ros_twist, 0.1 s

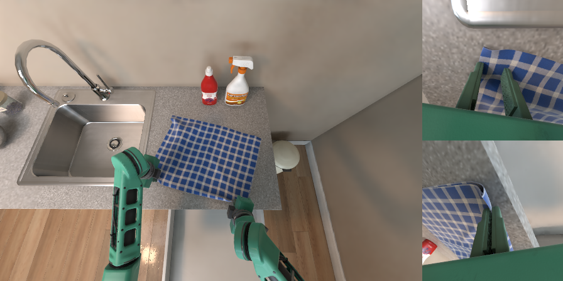R 252 -101 170, 38 0 -93, -89 26 -36, 2. L 358 237 162, 1 0 -100, 96 -26 1, 31. Base. Head 0 69. Camera 256 0 847, 36 0 -93, 0 -100 0

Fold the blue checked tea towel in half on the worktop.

right_twist: {linear: {x: 0.000, y: 0.000, z: 0.000}, angular: {x: 0.00, y: 0.00, z: 0.00}}
right_gripper: {position: 0.005}
left_twist: {linear: {x: -0.007, y: 0.006, z: -0.005}, angular: {x: -0.04, y: -0.01, z: 0.00}}
left_gripper: {position: 0.021}
cmd_vel: {linear: {x: 0.000, y: 0.000}, angular: {z: 0.00}}
head: {pan: 0.00, tilt: 0.00}
